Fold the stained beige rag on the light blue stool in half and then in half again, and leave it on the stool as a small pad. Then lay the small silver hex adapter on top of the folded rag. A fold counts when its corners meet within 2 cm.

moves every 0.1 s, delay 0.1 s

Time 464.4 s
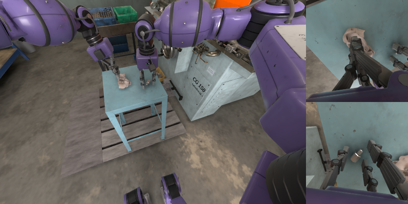C554 R491595354500600500400500492040e572524331 L448590364530595492594472520000e406514290

hold
hold
hold
hold
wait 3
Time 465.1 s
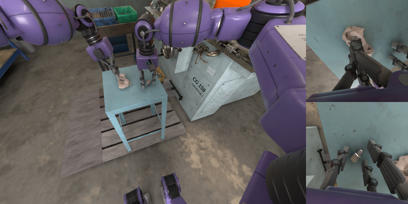C554 R491596354500600500400500492040e571524331 L448590364530595491594472520000e406514290

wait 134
R500487500500500500460 L499501499504499500500
R499475501 L499503497509499499500
R494472504501498502500 L500504495513498498500
R489478508501496506500 L501505495514498497500
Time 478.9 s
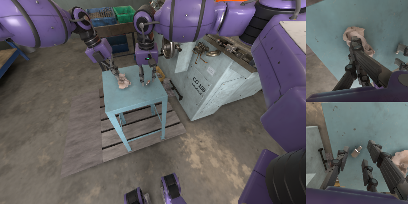C554 R489586356497600501401497490037e572521331 L448591362532595506593468518000e399512284

R482487516502494510500 L500505496511498497500
R475495521502492514500 L500504498508499498500
R472499523503491516500 L500504499
R471498523503491517500e499509501 L500505499
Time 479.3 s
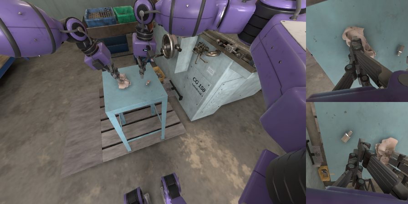C554 R478583364477597502405478478000e571524331 L448593361533593516592464516000e393512279

R471499523503490517500e496510502 L501506500e501500501
R470500524503490517500 L500506500
R471503524503491517500 L500503500
R471505523504491517500
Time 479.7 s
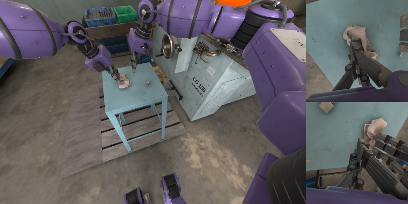C554 R467583373456590500416459465000e568529332 L448595361534593516592464516000e393512279

R471507523504491517500
R472507522503491516500
R476507519503492514500
R482507514503494511500
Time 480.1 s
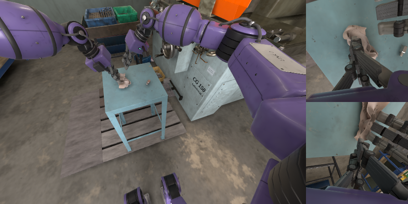C554 R455586382437578496432443453000e561539333 L448595361534593516592464516000e393512279

R490509507502497507500
R496510503
R499507501
hold
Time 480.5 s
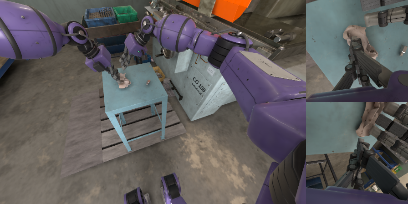C554 R453589385433574496437440450000e559544333 L448595361534593516592464516000e393512279

hold
hold
R500501500
hold
hold
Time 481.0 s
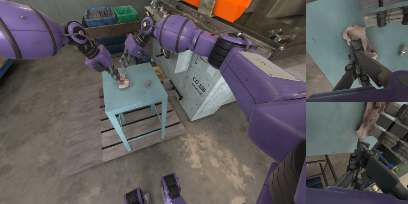C554 R452590384433574496437440450000e559544333 L448595361534593516592464516000e393512279

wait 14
R499504499 L500501500503499500500
R499507498 L500501500505499500500
R499508498 L500501499505499500500
R499507499 L501501500505499500500
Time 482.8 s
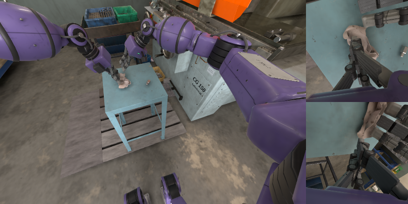C554 R452592384433574496437440450000e559545333 L448595361533592521592463515000e391511277

R498506499
R498505499 L500500500
R499504499
R499503500
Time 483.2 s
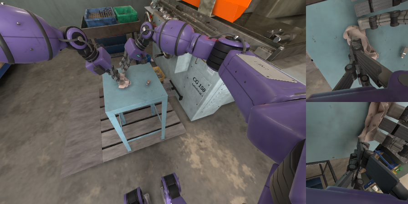C554 R452594383433574496437440450000e559546333 L448595361533591524592463515000e391511276

R499503500
R499503499
hold
R500502500
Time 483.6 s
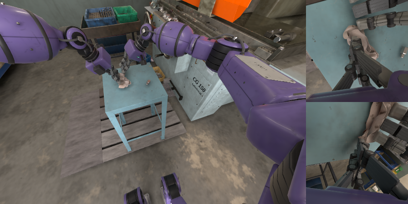C554 R451595383433574496437440450000e558547333 L448595361533591524592463515000e391511276

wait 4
L500501500
L499501501
hold
L500501500
hold
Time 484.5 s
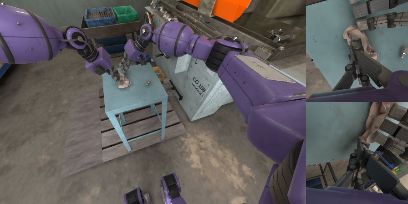C554 R451595383433574496437440450000e558547333 L448595361533591524592463515000e390511276

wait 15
R501502499
R503502498
R504502497
R504502497
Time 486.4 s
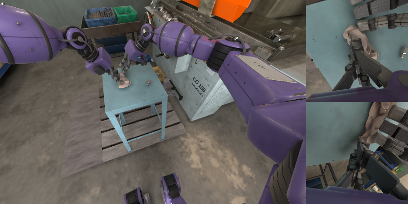C554 R452595382433574496437440450000e560547332 L448595361533591523592463515000e390511276

R503502497
R503502497
R503502497
R503502497
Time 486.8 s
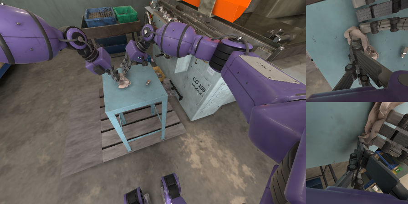C554 R453595381432574496437440450000e562547332 L448595361533591524592463515000e390511276

R502502498
hold
hold
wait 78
R501499500
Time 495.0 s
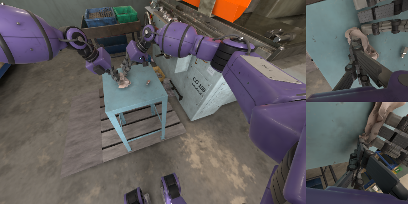C554 R454595381433574496437440450000e562547332 L448595361533591524592463515000e390511276

R502496501
R500492505
R498490509499500500500 L500500500
R494491511 L499497500502500500500
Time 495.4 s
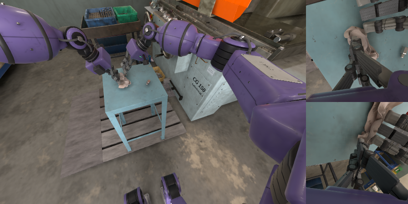C554 R454592383433574495437440451000e561545332 L448595361533591523592463515000e390511276

R492494512 L499493500504499500500
R489496511 L500490498506499500500
R489499508 L500490496506499500500
R493501504 L501491493507499500500
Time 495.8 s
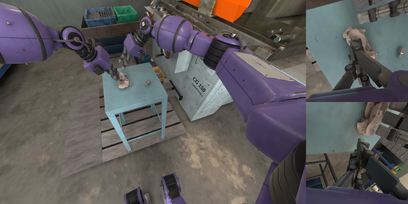C554 R450590387433574495437439451000e554545333 L448592360533589531592462513000e388508273

L501492491509498500500
L502497490510498500500
L501501492510499500500
L500505495507499500500
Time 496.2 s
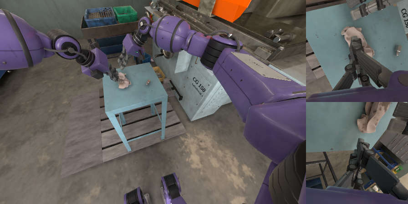C554 R449590387433574495437440451000e553545334 L449590356532584544591461509000e384504267

L500506497505499500500e499496497
L500505499
L501504500
L500506500
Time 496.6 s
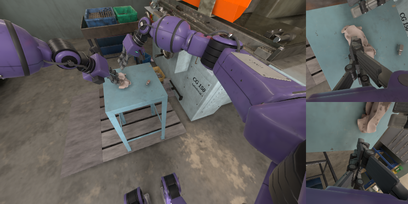C554 R449591387433574495437440451000e553545333 L449593356531582548591460509000e384504266

L500505500
L500503500
hold
hold
hold
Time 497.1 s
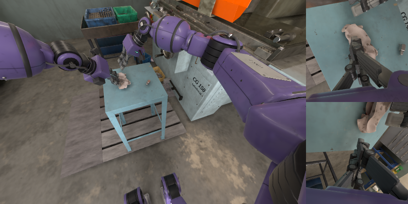C554 R449591387433574495437440451000e553545333 L449594356531582548591460509000e384504266

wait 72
R495502499501500500500
R491503498
R490504496
R493503496
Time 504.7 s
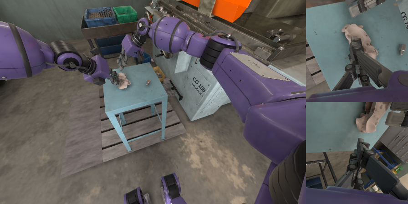C554 R446592386433574496437440450000e552545334 L449594356531582548591460509000e384504266

R496503494
R498503493e504497500
R499503493
R500502495
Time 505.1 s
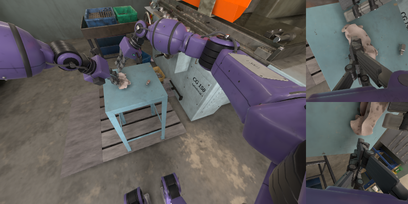C554 R445593384433574496437440450000e553545334 L449594356531582548591460509000e384504266

R500504496
R500505499
R500505499
R500505499
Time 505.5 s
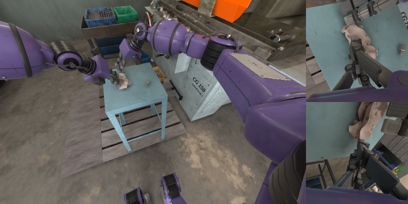C554 R445595383433574496437440450000e553546333 L449594356531582548591460509000e384504266

hold
hold
hold
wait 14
R501502498
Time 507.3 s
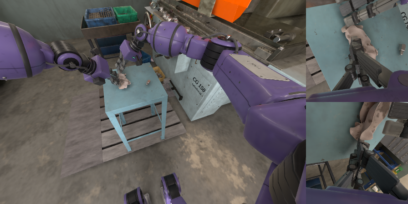C554 R445595383433574496437440450000e553546333 L449594356531582548591460509000e384504267

R502502496
R502502496
R502502496
R503502496
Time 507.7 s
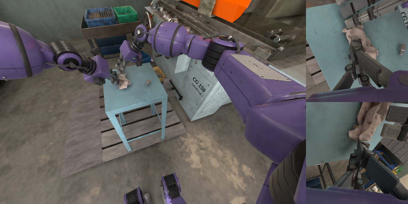C554 R446595381433574496437440450000e555546333 L449594356531582548591460509000e384504267

R503502496
R502502497
hold
R500502500
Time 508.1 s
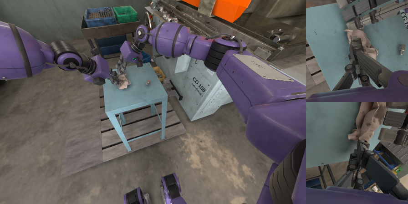C554 R446595380433574496437440451000e557546333 L449594356531582548591460509000e384505267

hold
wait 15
L500502502496501500500
L500504503491502500500
L500505504487502500500
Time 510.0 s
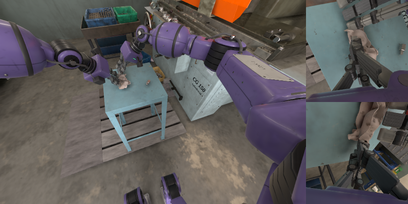C554 R446595380433574496437440451000e556546333 L449594356532585542591461510000e385505268

L500505504485502500500
L501506504484503500500
L501505504484503500500
L500504503488502500500
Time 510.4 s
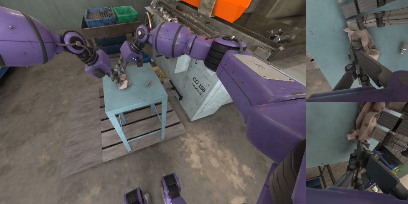C554 R446595380433574496437440451000e556546333 L449596358534592518592463516000e390510276

L500503502492502500500
L500502500496501500500
hold
hold
